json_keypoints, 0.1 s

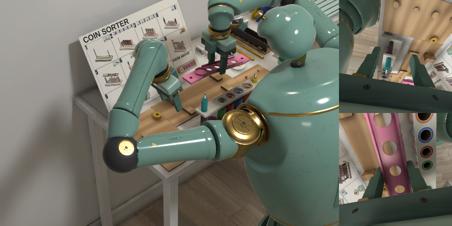R 444 -2 179, 1 0 -100, -100 0 -1, 41. L 373 250 210, 0 -34 -94, 100 0 0, 55. Base. Camera -605 1068 1241, 59 -49 -64, -64 -77 0
{"right": {"points": [443.4, -2.4, 298.8, 474.7, -2.4, 179.0, 413.7, -2.6, 178.6]}, "left": {"points": [372.6, 290.4, 323.4, 410.6, 250.1, 210.6, 335.7, 249.7, 210.3]}, "base": [0.0, 0.0, 0.000]}

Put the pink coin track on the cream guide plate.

{"right": {"points": [413.7, 0.3, 304.3, 439.3, 0.4, 184.3, 388.3, 0.2, 184.3]}, "left": {"points": [372.3, 290.2, 323.5, 410.4, 250.0, 210.7, 335.5, 249.6, 210.4]}, "base": [0.0, 0.1, 0.000]}
